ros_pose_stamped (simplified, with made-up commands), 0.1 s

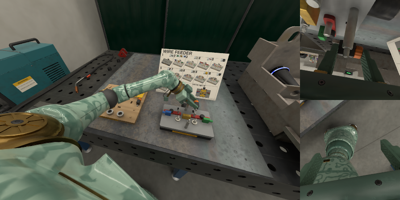R 335 -195 333, 0 0 -100, 0 -100 0, 110. L 591 65 109, 29 -74 -61, 93 36 1, 43. Base. Head 35 44. Camera 147 47 493, 59 41 -70, 57 -82 0
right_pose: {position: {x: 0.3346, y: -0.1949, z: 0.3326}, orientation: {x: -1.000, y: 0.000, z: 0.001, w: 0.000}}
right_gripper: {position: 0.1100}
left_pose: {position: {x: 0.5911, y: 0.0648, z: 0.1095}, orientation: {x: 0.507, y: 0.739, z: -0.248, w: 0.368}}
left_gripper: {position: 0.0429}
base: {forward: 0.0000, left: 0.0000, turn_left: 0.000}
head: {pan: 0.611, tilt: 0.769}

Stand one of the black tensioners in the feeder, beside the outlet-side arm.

right_pose: {position: {x: 0.3346, y: -0.1947, z: 0.3327}, orientation: {x: -1.000, y: 0.000, z: 0.000, w: 0.000}}
left_pose: {position: {x: 0.5893, y: 0.0644, z: 0.0949}, orientation: {x: 0.507, y: 0.739, z: -0.248, w: 0.368}}
left_gripper: {position: 0.0339}
base: {forward: 0.0001, left: 0.0000, turn_left: 0.000}
